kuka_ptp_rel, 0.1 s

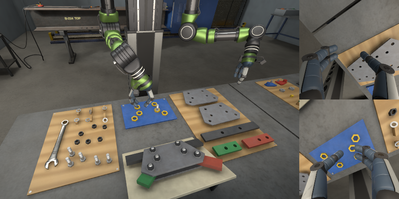R joints -4 -13 109 34 -77 116, 405 -145 104, -1 -3 -100, -42 -91 3, 26, tips 0 -23 146, 12 21 147, -12 21 146. L joints 51 -5 106 40 -96 99, 354 450 132, 0 0 -100, 82 -57 0, 55, tips 0 37 146, 12 -36 146, -12 -36 146. Torso joints 822. Base. Camera 890 -260 537, -74 24 -63, 28 96 4

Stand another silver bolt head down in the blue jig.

R: PTP_REL {A1 3.80, A2 1.75, A3 -1.65, A4 0.84, A5 -2.72, A6 -3.34}
R: GRIP(26.1)
L: GRIP(55.0)
